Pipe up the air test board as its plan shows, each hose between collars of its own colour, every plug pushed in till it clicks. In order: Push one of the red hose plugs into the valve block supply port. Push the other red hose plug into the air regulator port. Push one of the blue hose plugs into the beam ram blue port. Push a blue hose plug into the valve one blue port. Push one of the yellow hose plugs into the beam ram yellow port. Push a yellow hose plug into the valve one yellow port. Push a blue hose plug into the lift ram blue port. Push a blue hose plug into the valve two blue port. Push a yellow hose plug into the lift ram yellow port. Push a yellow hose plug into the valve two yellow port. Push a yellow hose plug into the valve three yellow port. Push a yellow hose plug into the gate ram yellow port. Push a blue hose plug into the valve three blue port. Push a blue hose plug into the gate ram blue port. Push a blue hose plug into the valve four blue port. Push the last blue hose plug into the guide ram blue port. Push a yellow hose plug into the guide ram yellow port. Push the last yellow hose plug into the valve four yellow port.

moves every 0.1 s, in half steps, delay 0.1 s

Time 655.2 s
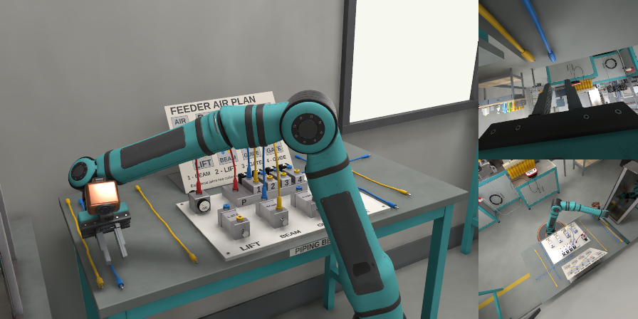C520 R431643470540557428587500548025

R499570498
R502564499
R502548499
R504530499
R502516499
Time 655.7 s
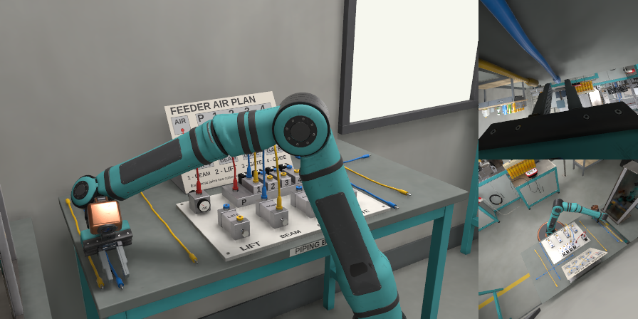C520 R430653470540557428588500548025

hold
hold
hold
R502498499501500502474
hold
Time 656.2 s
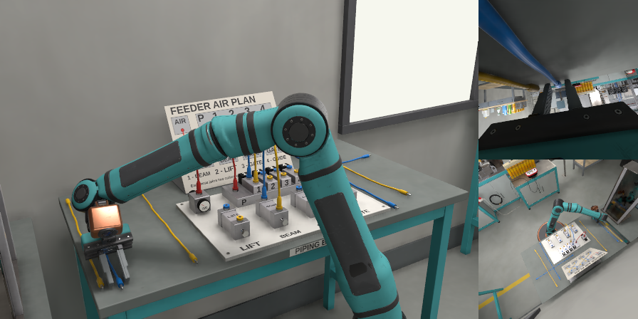C520 R430655470540557428588500548022

hold
hold
R503490497
R503478497
R503456497
R502432499
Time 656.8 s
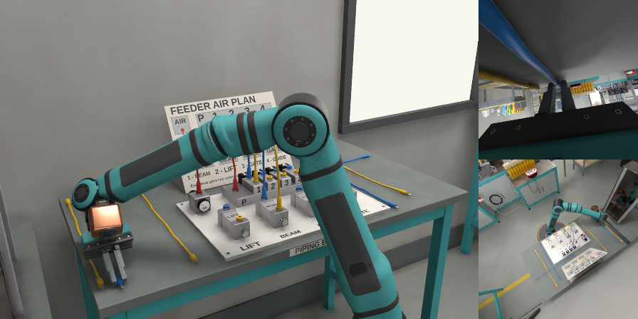C520 R430654470540557428588500548011

R502416499
R502414499
R502430499
hold
R502476499
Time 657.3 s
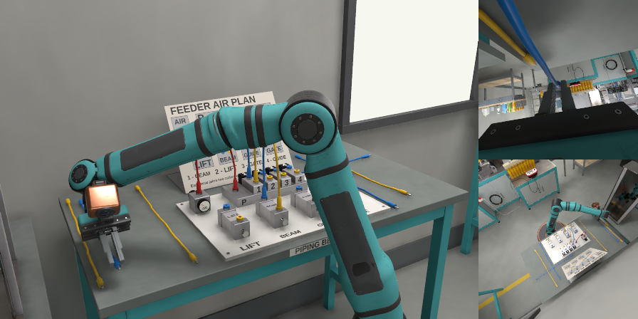C520 R430641470539557428588500548011

hold
hold
hold
hold
R509482503
R518464511505500503500
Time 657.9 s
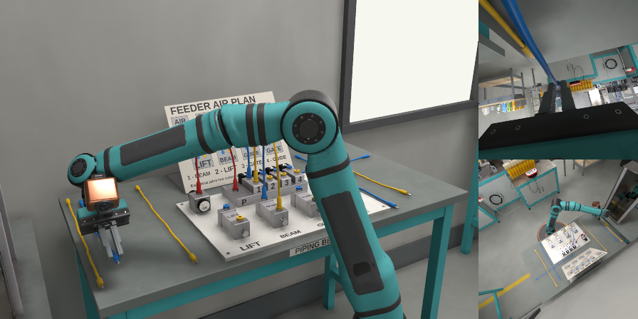C520 R430639470540557428588500548011

R539438530516500512500
R560420550533500523500
R573414565548504537500
R579414571558506549500
R579420576562510558500
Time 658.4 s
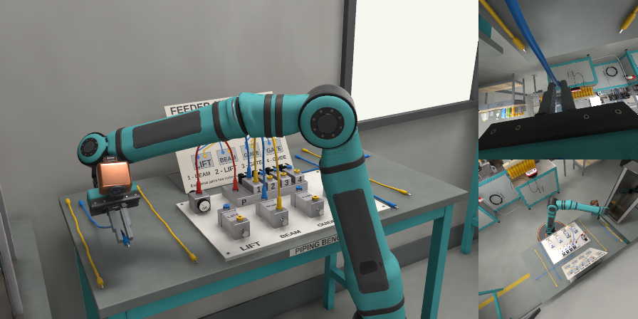C520 R437629476534568435588502548011

R577422578566510561500
R580422586569508560500
R582420592571504557500
R587424600574502554500
R589430608575502552500
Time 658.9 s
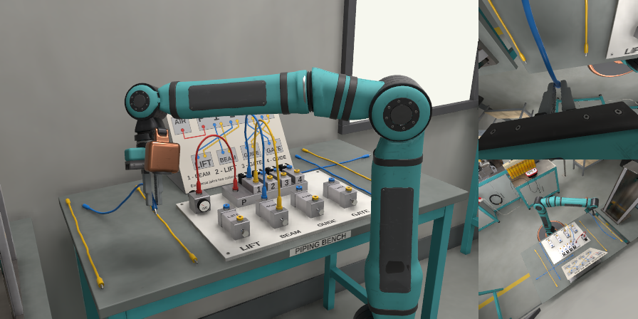C520 R451615490501595469587514547011

R599444620580504546500
R606462628582506539500
R614488634584508528500
R616510633581508518500
R612532628569504512500
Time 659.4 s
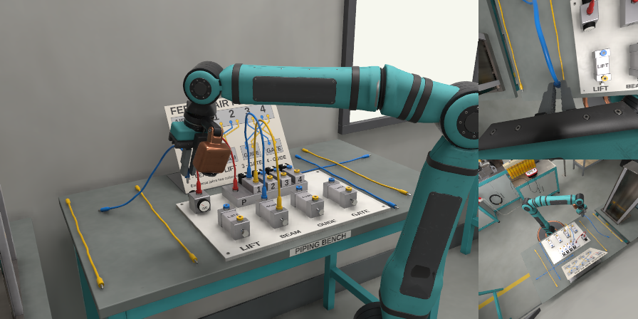C520 R469606512473595517584514552011

R603548614555498508500
R581552590535496506500
R557548560520496502500
R534534533
hold
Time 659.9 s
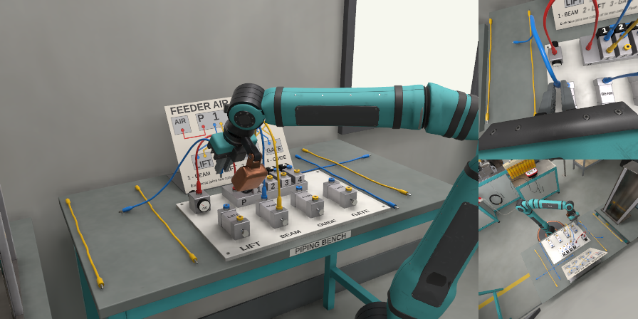C520 R488614533468582548583501555011

hold
hold
hold
hold
hold
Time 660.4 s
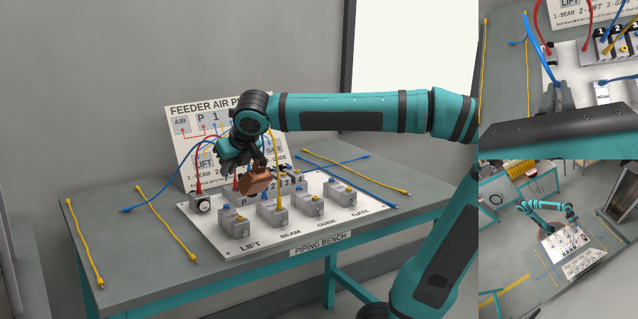C520 R489616535468582548583500555011

hold
R497500499
hold
hold
hold
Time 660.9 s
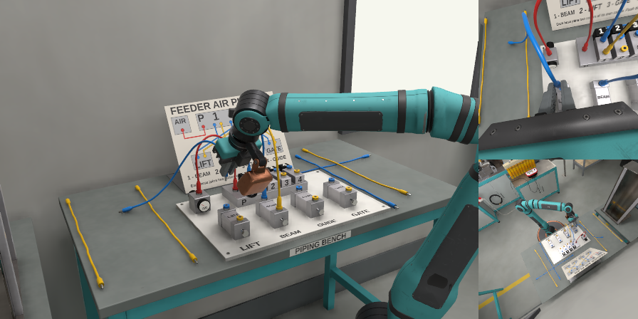C520 R489616535468582548583500555011

hold
hold
R501518497
R501540497
R501564497
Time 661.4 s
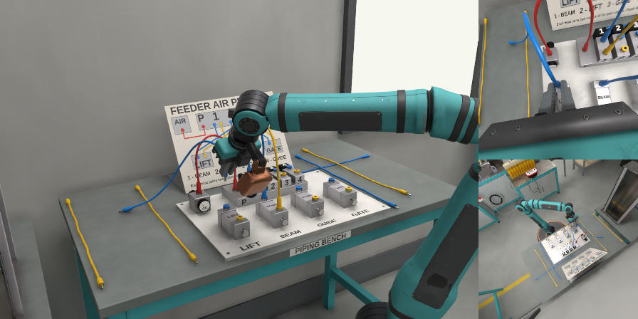C520 R489617535468582548583500555011

R501576497
R501574497
R501564497
R501548497
R501534497
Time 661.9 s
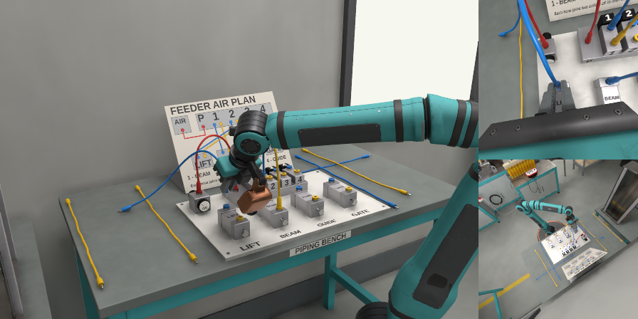C520 R489629535468582548583500555011

R499524498
R499520498
R499522498499500498500
R500524500
R500528500497500497500
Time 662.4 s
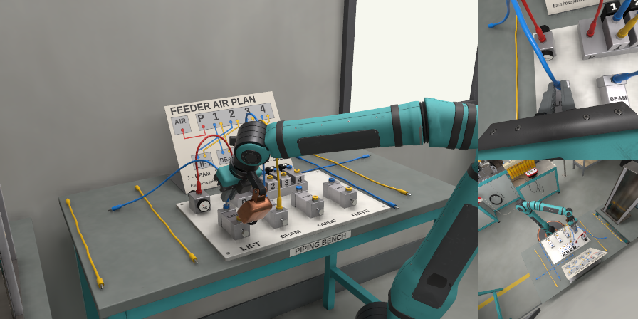C520 R489634535468582548583500555011

R500532500
R500526500
R500524500497500497500
hold
hold
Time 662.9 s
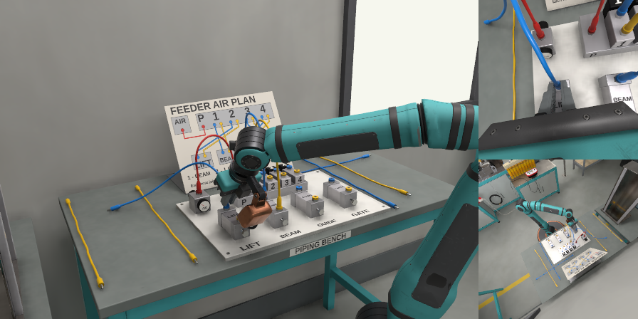C520 R489637535468582548583500555011

hold
R499508498497500499500
R501502497500500500515
hold
hold
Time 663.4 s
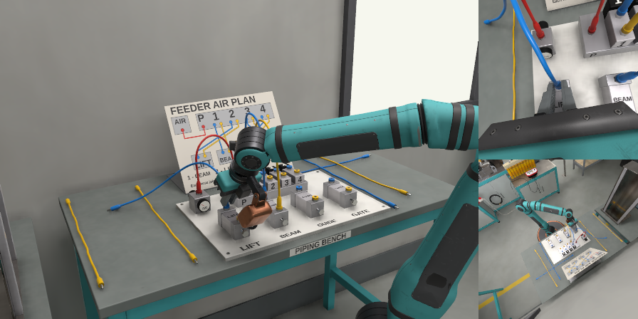C520 R489638535468582548583500555026

hold
R501494497
R503482491
R509464482
R510430472498502501500
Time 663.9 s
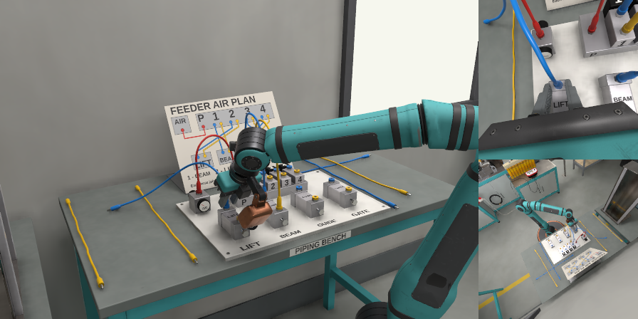C520 R489638535468582548583500555026

R502402468497504503500
R470392478488514514500
R436400495479526528500
R407422511469538541500
R393446521461546550500
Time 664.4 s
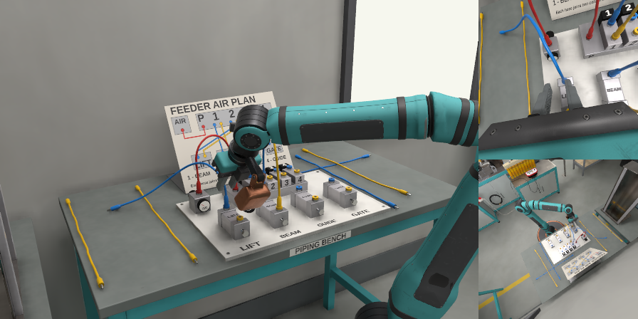C520 R485621531465582545587510548026

R390464524456552554500
R390476524452554555500
R388486523449556550500
R385496522445556545500
R386508524441558540500
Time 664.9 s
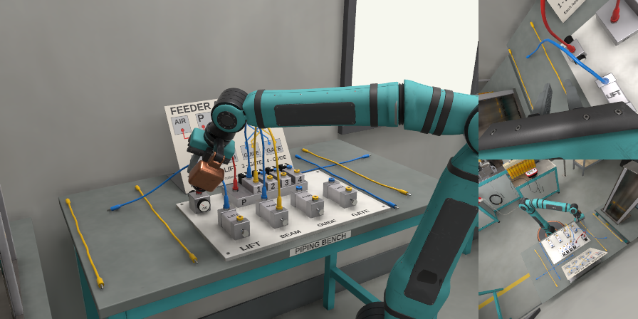C520 R467615535453580537588545514026

R386516526440560536503
R390524531439562532500
R394528536438562528500
R398530541438562528500
R401532546439562526500
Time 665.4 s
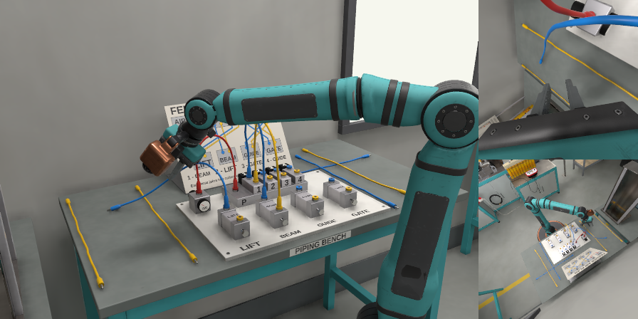C520 R446618540447581525571559461029

R402532548438562524500
R404532549440564521500
R407532551439564519500
R409534552438566518500
R409536552438564518500
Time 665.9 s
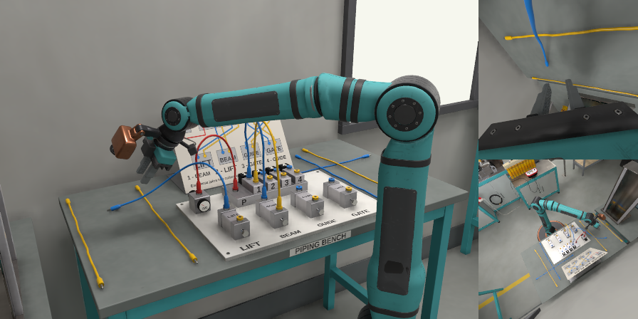C520 R425625550443581514534539414029

R406540555438564518500
R398548562444558516500
R394556563452548515500
R412556553468532510500
R439550538
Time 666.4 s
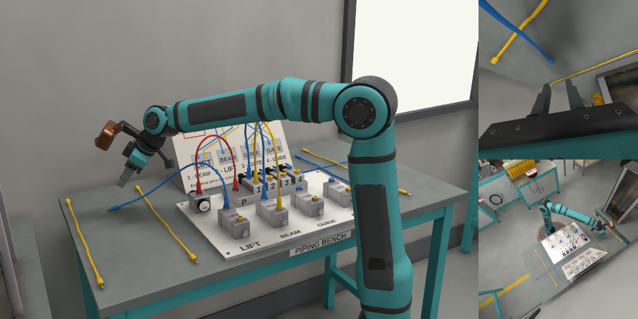C520 R407634561439579507495505400029

R469530520
R486514509
hold
hold
R502498499
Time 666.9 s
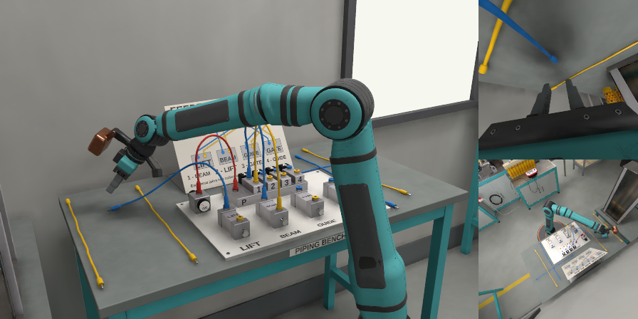C520 R401639565438578506490500400029

hold
hold
hold
R504496499
R504494499
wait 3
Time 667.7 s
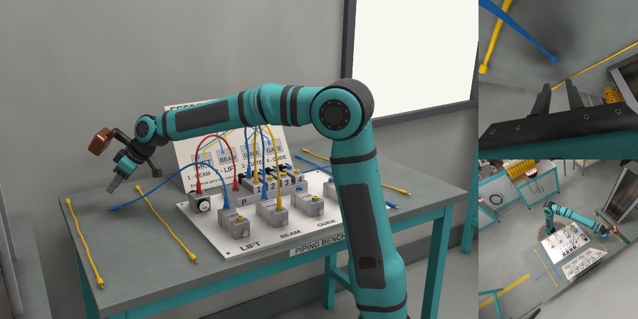C520 R401639565437578506490500400029

hold
R504510499
R504524499501502502500
R504548499
R502566499
R502570499501502502500
R502564499
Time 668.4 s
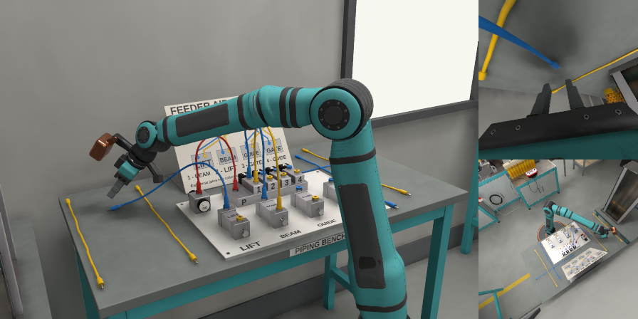C520 R401645565437577507490500401029

R504546499
R504530499
hold
hold
hold
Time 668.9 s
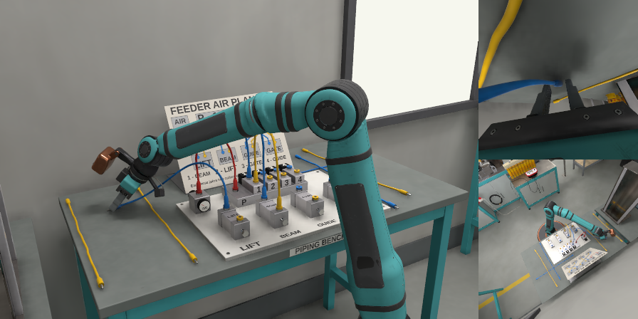C520 R401654565437577507489500401029

hold
R502498499500500500471
hold
hold
hold
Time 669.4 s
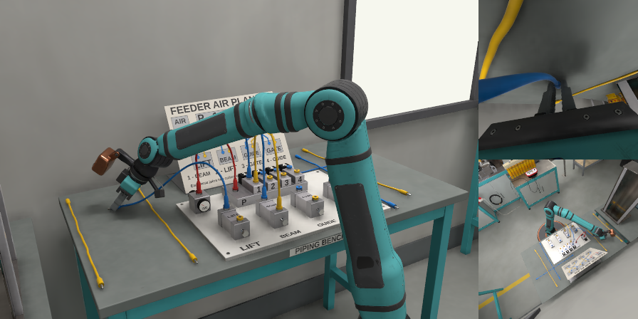C520 R401655565437577507489500401012

R501494497
R501484497
R501468497
R502442499
R502422499
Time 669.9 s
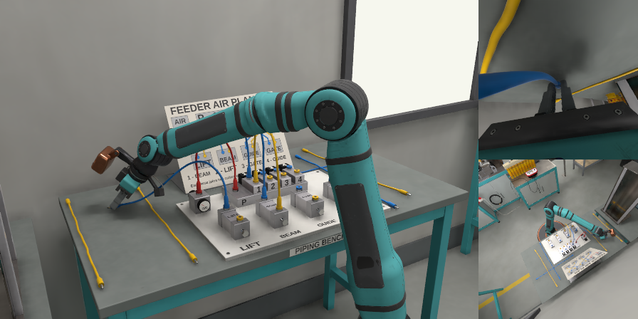C520 R401652565437577507489500401011

R504412499
R504418499
R504442499
R502466499
hold
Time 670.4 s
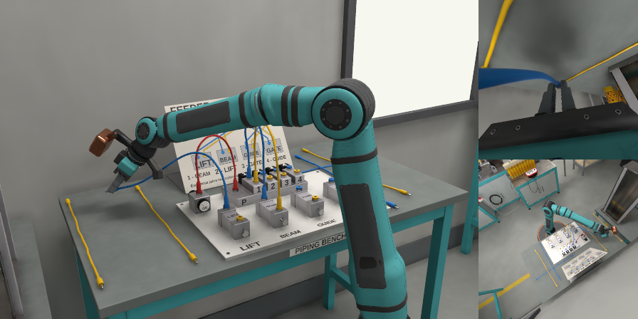C520 R401639565437577507489500401011

hold
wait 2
R513482502
R530468507496502499500
R564446517485512499500
R599432527474522498500
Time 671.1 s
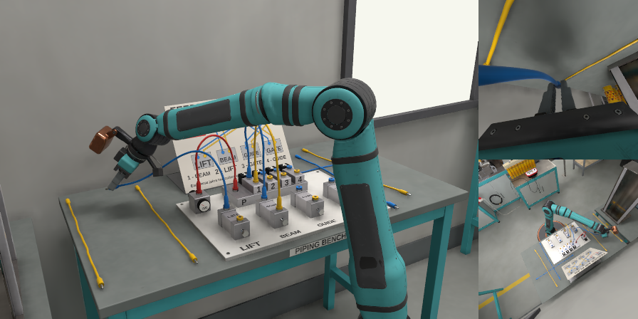C520 R403636566437577507489499401011

R622428535459538496500
R629432537450552495500
R627438537444564495500
R623442536442570495500
R623446536442572495500
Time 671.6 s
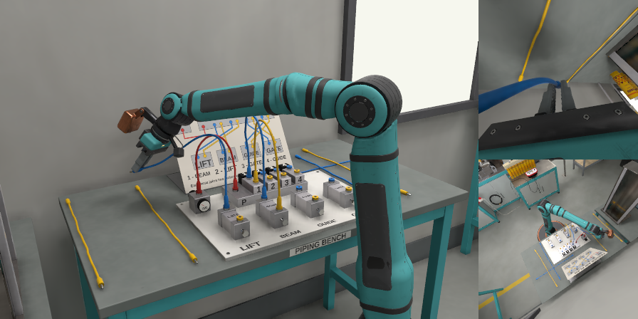C520 R422625571439579502466476409011

R623446536442572495500
R624448540441572494500
R624446540441572492500
R625446542441572492500
R625446542440570490500
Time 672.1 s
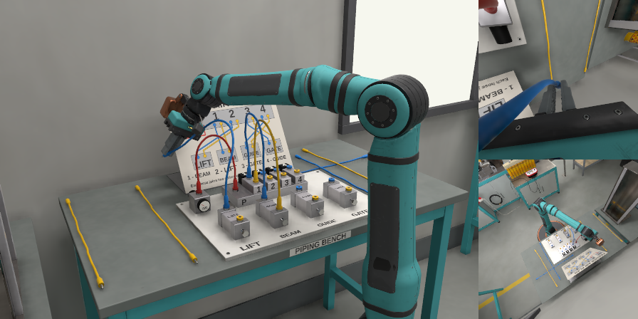C520 R444616579441581499431449448011

R623448545440570490500
R623450545440570490500
R621452545440570490500
R620458541442572489500
R615466537442572489500
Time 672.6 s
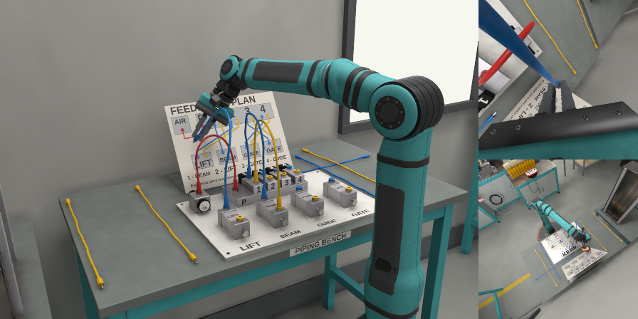C520 R467607587444583493417444505011

R612474529441572487500
R609484520439570486500
R611494511438568484500
R616508501436564483500
R623522492435560481500
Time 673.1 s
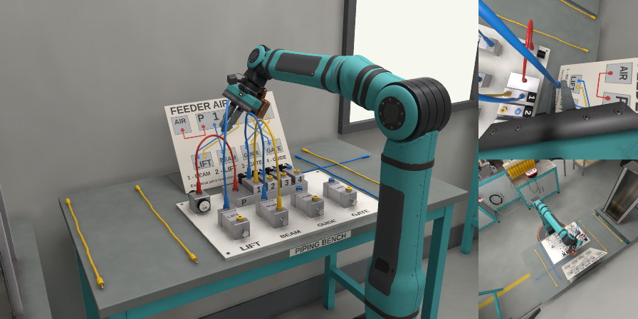C520 R487602592445582486429463560011

R633538483441550481500
R635552476453538484500
R610556476469522489500
R577552480483512493500
R541536489
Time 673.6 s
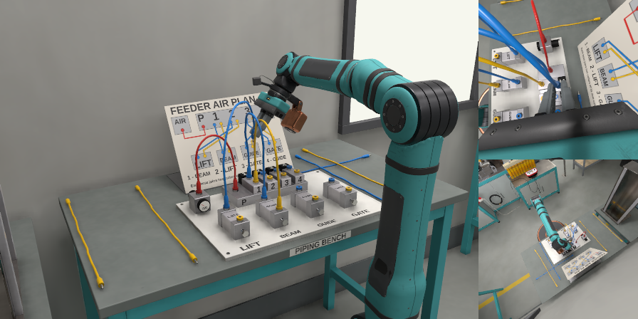C520 R511609590447581475451495587011

R519520494
hold
hold
hold
hold
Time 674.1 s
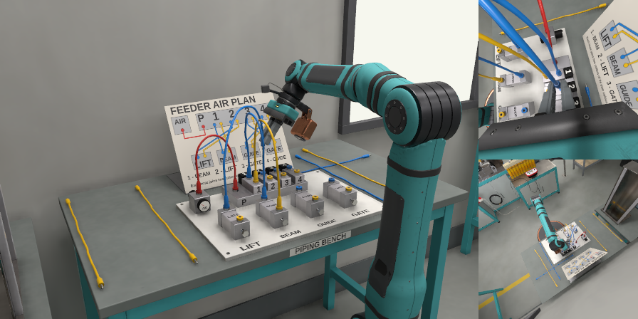C520 R516613588448581473452499588011

hold
hold
R499500498
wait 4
R501518497
R501540497
R501564497
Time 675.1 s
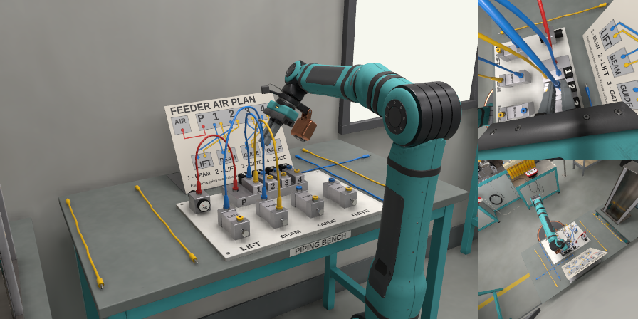C520 R516615588448581473452498588011

R500578500
R502574499
R501564497
R501548497
R501534497
